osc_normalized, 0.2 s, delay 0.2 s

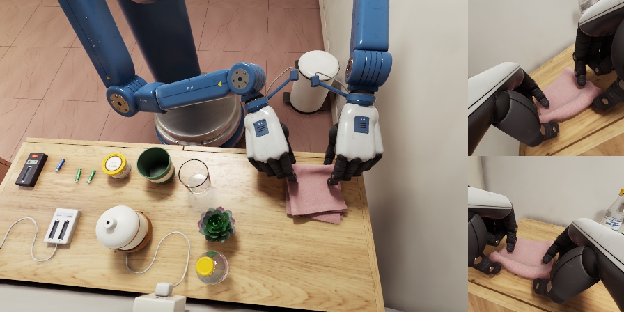R 801 -113 38, 51 19 -84, 68 -68 26, 21, tips 21 36 177, 21 96 178, 9 61 105, -14 57 94, -31 56 84. L 878 -40 37, 13 -23 -96, -67 69 -26, 21, tips 21 -37 177, 21 -97 178, 9 -61 105, -14 -58 91, -30 -56 85. Camera 916 -390 671, -36 25 -90, 65 76 -4

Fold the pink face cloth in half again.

[-0.035, 0.026, 0.129, 0.018, 0.022, -0.001, 0.67, 0.000, 0.000, 0.000, 0.000, 0.000, 0.000, 0.000, 0.000, 0.000, 0.000, 0.000, 0.000, 0.000, 0.000, 0.000, -0.021, 0.036, 0.130, 0.010, 0.024, 0.002, 0.66, 0.000, 0.000, 0.000, 0.000, 0.000, 0.000, 0.000, 0.000, 0.000, 0.000, 0.000, 0.000, 0.000, 0.000, 0.000]
